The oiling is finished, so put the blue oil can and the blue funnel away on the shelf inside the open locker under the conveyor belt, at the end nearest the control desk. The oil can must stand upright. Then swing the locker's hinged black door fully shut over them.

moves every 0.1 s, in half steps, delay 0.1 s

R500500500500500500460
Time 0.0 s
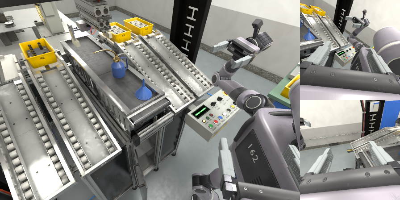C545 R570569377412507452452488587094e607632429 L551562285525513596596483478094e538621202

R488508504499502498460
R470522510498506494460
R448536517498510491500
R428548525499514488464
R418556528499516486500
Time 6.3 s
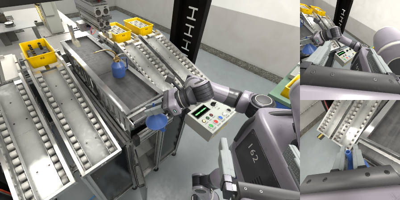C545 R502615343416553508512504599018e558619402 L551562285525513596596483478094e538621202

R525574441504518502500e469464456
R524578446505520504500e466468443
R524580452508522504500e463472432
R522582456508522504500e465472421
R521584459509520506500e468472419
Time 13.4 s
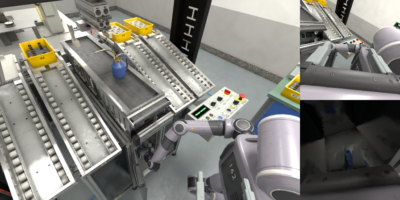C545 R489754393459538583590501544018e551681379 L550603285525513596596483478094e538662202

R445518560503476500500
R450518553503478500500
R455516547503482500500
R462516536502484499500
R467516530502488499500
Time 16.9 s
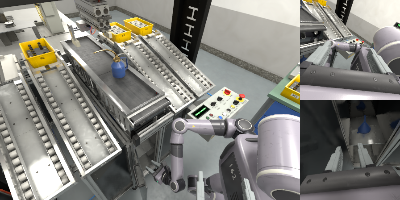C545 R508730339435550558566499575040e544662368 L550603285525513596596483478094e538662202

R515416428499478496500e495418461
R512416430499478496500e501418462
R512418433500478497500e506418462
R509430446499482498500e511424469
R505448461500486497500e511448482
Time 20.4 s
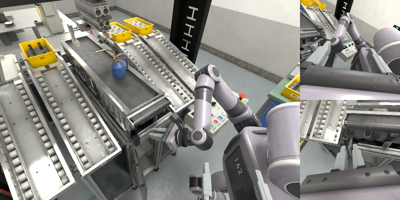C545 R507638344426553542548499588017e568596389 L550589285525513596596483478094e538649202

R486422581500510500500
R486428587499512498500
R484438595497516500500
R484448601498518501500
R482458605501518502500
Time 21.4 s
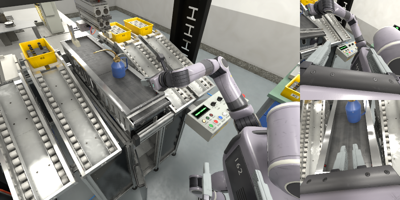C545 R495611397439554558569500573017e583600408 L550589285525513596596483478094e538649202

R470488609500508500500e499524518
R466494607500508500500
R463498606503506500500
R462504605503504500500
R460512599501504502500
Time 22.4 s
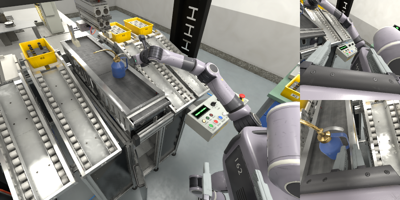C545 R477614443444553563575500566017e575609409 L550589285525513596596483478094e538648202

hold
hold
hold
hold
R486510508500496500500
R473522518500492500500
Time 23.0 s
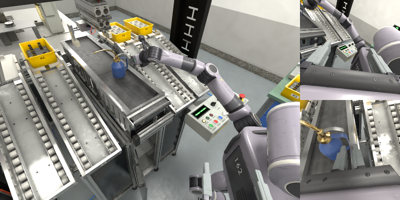C545 R476614443443553563575500567017e575610409 L551589285525513596596483478094e538648202

R466530528500492500500
R466528531
R472526529
R475522524
R482516519
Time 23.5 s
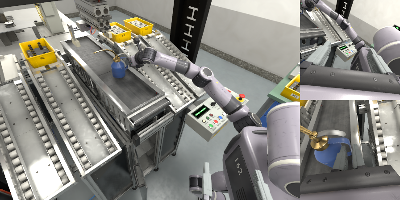C545 R468621450441553561572500570017e567614405 L550589285525513596596483478094e538648202

R485512514
R490506507
hold
hold
R500500500501500502483
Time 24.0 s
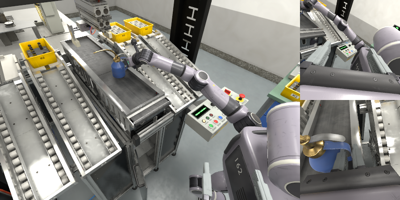C545 R465624453441553561572500570017e564616403 L551589285525513596596483478094e538648202

R501500502
hold
hold
hold
hold
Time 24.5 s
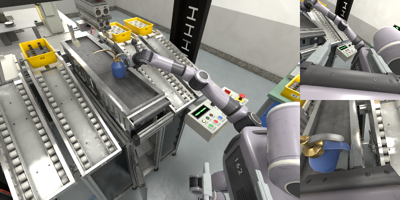C545 R465624453441552561572500570007e565616403 L551589285525513596596483478094e538648202

R499498498
R500488497
R502478496
R506464495500500500500
R509454488
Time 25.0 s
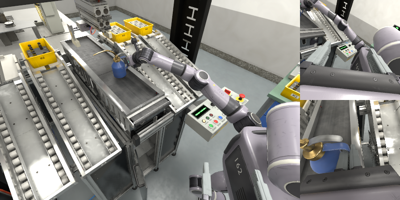C545 R466620452441553561572499570007e564614401 L550589285525513596596483478094e538648202

R514454482
R515462481
R512478486
hold
hold
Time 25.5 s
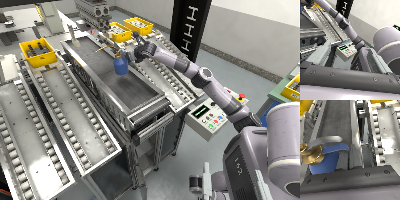C545 R468612449441553561572499570007e567610402 L550589285525513596596483478094e538648202

hold
R503486475496498505500
R510476450495496506500
R519466425495494506500
R525468411493492508500e541474521
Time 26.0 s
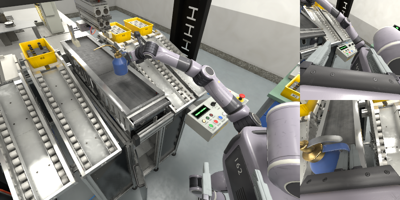C545 R471608440438552558570503572007e571608405 L550589285525513596596483478094e538648202

R532472400494490509500
R541478398495490506500
R546486399495488504500
R549490400495488504500
R552494400497486502500
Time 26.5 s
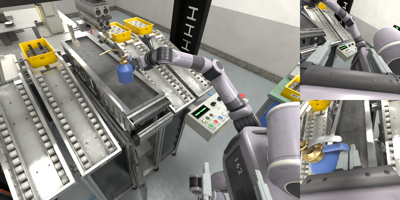C545 R482604413429550550562509578007e582604411 L550589285525513596596483478094e538649202

R553498402498486501500
R557504404497486500500e525490506
R559508402497484500500e524488505
R560512404497484500500
R557518406498486501500
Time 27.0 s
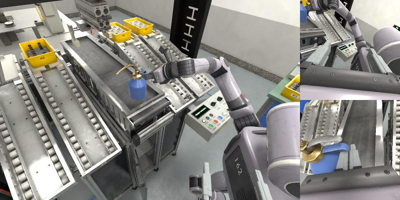C545 R498605387423550539550509586007e588602413 L551589285525513596596483478094e538648202

R557528406498486501500
R556536409497486500500
R553550414497486500500e501492494
R546564422498486501500e495496494
R538580438500490500500e486502495
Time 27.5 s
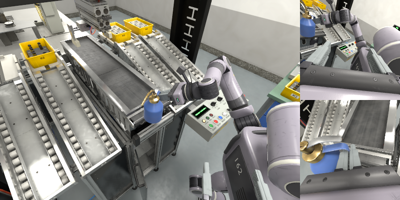C545 R513617364418550529539510592007e589600412 L551589285525513596596483478094e538648202

R529594453499492498500e478510494
R519602465e472514493
R511606474e464520492
R504608482e457524490
R498610491500500500500e452530486
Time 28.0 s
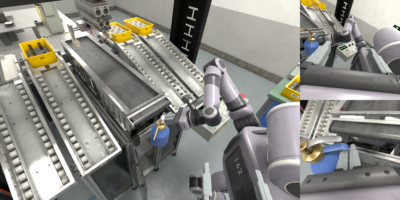C545 R518645355418551526535510593007e580604410 L550589285525513596596483478094e538648202

R492610499501504502500e446538486
R486608505498506501500e448544482
R484608512498508501500e451550482
R485606517498510501500e453554481
R491606514500514500500e448560472
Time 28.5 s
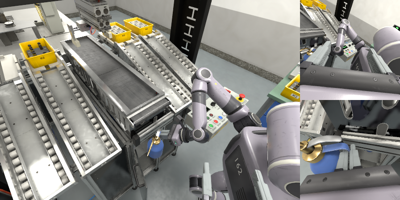C545 R514675357420551531541510590006e566617405 L550589285525513596596483478094e538648202

R498606514500518500500e448566464
R508608514500522503500e449574463
R517608512500524503500e454580460
R524608509498526501500e462586456
R529606508498530501500e471590459 Le500498500
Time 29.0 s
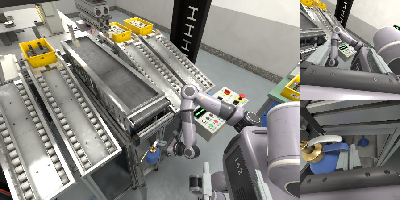C545 R517704360428550548560510580006e553637394 L550589285525513596596483478094e538648202

R534602509498532501500e480594457
R542602508498532501500
R543602507498534501500
R543602510498536501500
R537598515498536501500
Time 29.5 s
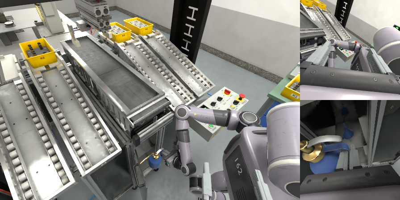C545 R527733363447550569582509556006e551663384 L550589285525513596596483478094e538648202

R529594521498536501500
R517584529498534501500e517556479
R505574536497532502500
R492554536497526502500
R487536533498520501500
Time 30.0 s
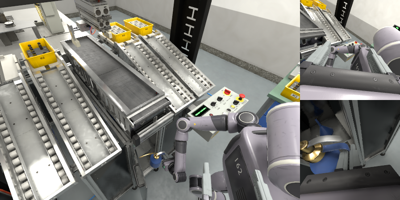C545 R531755372471551581596509528006e556678379 L550589285525513596596483478094e538648202

R490516520500512503500
R498504507500504503500
R500498500
hold
hold
hold
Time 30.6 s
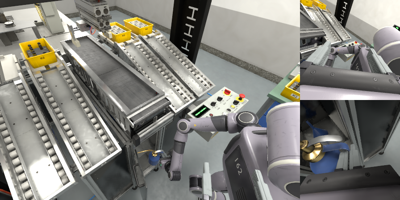C545 R529757374476551582597509523006e556679379 L550589285525513596596483478094e538648202

R486500511500506500500
R471502525499512498500
R460504536498518497500
R456506544499520496500
R455510547499518498500
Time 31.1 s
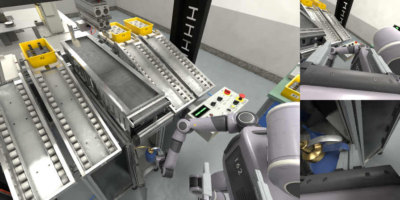C545 R521758382488552585599506511006e556679378 L550589285525513596596483478094e538648202

R460512546498514501500
R464514542498510501500
R468514537500508500500
R473514531501506502500
R479514526
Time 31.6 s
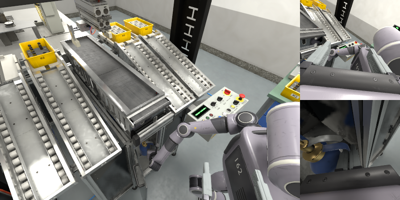C545 R512763393498552585600504500006e557683372 L550589285525513596596483478094e538648202

R483512521500500503500
R487510515
R489508508
R492510509500500500515
R495510506499502498511
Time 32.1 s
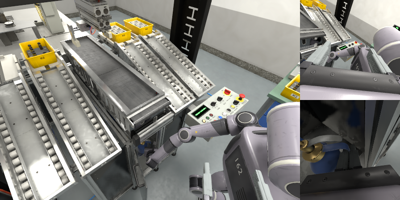C545 R508765397498552585600505500006e558686367 L551589285525513596596483478094e538648202

hold
hold
hold
hold
hold
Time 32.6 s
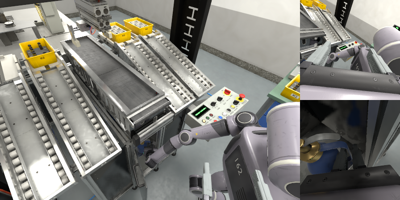C545 R508766397498553585600504499017e558687365 L550589285525513596596483478094e538648202

hold
R500492487
R501484474
R501480469
R500478464500498500500
R498470451500492497500
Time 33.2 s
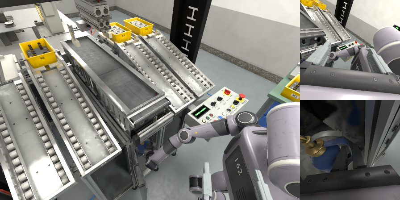C545 R508763392498553585600504500017e556683368 L551589285525513596596483478094e538648202

R498462438499484496500
R498456431500476493500
R497456434498470491500
R498456444497466492500
R500456457496466495500
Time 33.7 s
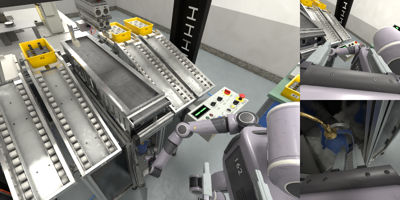C545 R508752375483555582598500521017e552674373 L551589285525513596596483478094e538648202

R505456466496466495500
R505456471495466494500
R506456475494466495500e494450535
R507456477492466496500
R509456478494466495500
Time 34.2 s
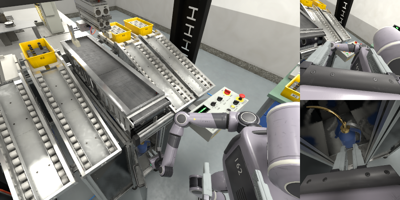C545 R509739366460560570586498551017e550661383 L551589285525513596596483478094e538648202

R510456480494466495500
R510456480494466495500
R509456483492466493500
R511458484492468493500
R512460486494470495500
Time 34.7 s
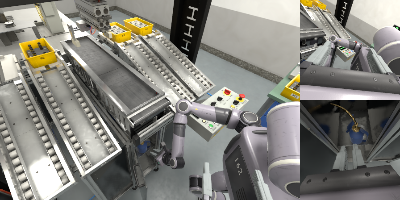C545 R512727361443566549565499576017e553649394 L550589285525513596596483478094e538648202

R509466488496474495500
R506474491496482495500
R504486495498490497500
hold
hold
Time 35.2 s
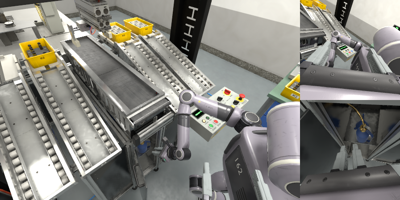C545 R514720358438570536550500586017e556643399 L551589285525513596596483478094e538648202

hold
R494490492500492500483
R487482483500482497500e501474502
R479472476500474497500
R475466471502468496500
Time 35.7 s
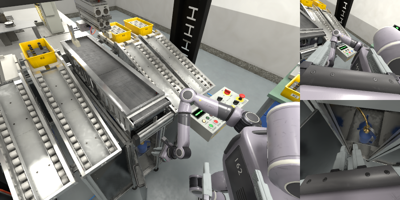C545 R512717355435570529540500592006e556639400 L550589285525513596596483478094e538648202

R475462467501466494500
R474462462500464493500
R470460460500464493500e509460506
R468460461502464493500e506458498
R467460457502464493500e504458492
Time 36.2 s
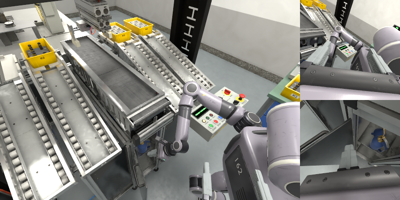C545 R504706345433574507507497600000e558629401 L551589285525513596596483478094e538648202

R465458454503464490500
R460454448505466486500
R454454440505470484500
R446458433506480478500
R444466430508492474500
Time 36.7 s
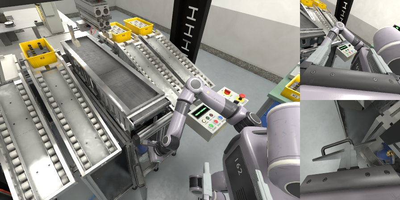C545 R493695330443582493479494598000e555619391 L551589285525513596596483478094e538648202

R443484428505504471500
R443508432504510469500
R448542444499512473500
R455570461497512480500
R465588481496510488500
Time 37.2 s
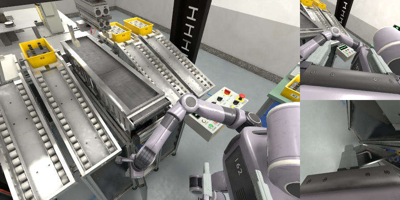C545 R478700314465594498485496599000e545629366 L551589285525513596596483478094e538648202

R477594493497508492500
R492580503496506495500
R512560509498504497500
R533536513500508500500
R553522513500512500500e504476532
